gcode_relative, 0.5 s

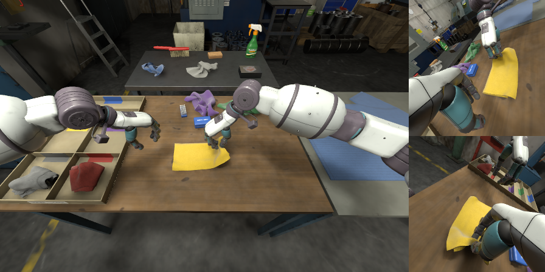R 602 -64 873, 0 -17 -98, 0 98 -17, 2, tips 22 48 152, 30 72 154, 6 70 153. L 573 224 931, 0 0 -100, -70 71 0, 40, tips 21 -28 153, 30 -88 154, 6 -88 155. Base. Head 0 50. Camera 205 0 1408, 64 0 -77, 0 -100 0

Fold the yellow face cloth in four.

T1 G91 G1 X-1.2 Y17.2 Z11.0 A-3.3 B-0.1 C0.5 S0.0
T1 M100 (thumb) -0.1 1.0 -0.2
T1 M100 (index) -0.1 -1.2 -0.4
T2 G91 G1 X0.0 Y0.0 Z0.0 A0.0 B0.0 C0.0 S40.0
